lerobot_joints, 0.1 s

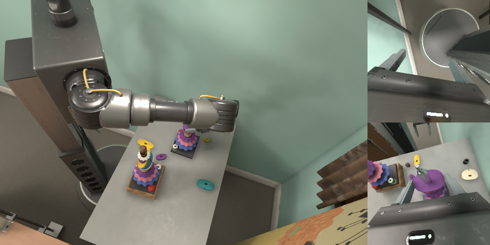R joints 84 17 -135 71 -35 51 -168, 460 -144 972, -55 43 -72, 61 79 0, 75. L joints -43 4 -15 80 -2 -17 130, 44 164 668, 30 -22 -93, -86 -48 -16, 110. Torso joints 937. Base. Camera 133 -687 1967, 25 48 -84, 94 -33 9
{"right_j1.pos": 83.7, "right_j2.pos": 16.9, "right_j3.pos": -134.8, "right_j4.pos": 71.2, "right_j5.pos": -35.0, "right_j6.pos": 51.3, "right_j7.pos": -167.7, "right_grip.pos": 68, "left_j1.pos": -43.2, "left_j2.pos": 4.3, "left_j3.pos": -14.7, "left_j4.pos": 80.0, "left_j5.pos": -1.6, "left_j6.pos": -17.3, "left_j7.pos": 130.5, "left_grip.pos": 100, "t1.pos": 936.6, "forward.pos": 0.0, "left.pos": 0.0, "turn_left.pos": 0.0}

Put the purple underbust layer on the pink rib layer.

{"right_j1.pos": 81.4, "right_j2.pos": 15.9, "right_j3.pos": -135.5, "right_j4.pos": 68.3, "right_j5.pos": -33.9, "right_j6.pos": 51.2, "right_j7.pos": -168.4, "right_grip.pos": 65, "left_j1.pos": -43.2, "left_j2.pos": 4.3, "left_j3.pos": -14.7, "left_j4.pos": 79.9, "left_j5.pos": -1.6, "left_j6.pos": -17.2, "left_j7.pos": 130.5, "left_grip.pos": 100, "t1.pos": 936.8, "forward.pos": 0.0, "left.pos": 0.0, "turn_left.pos": 0.0}
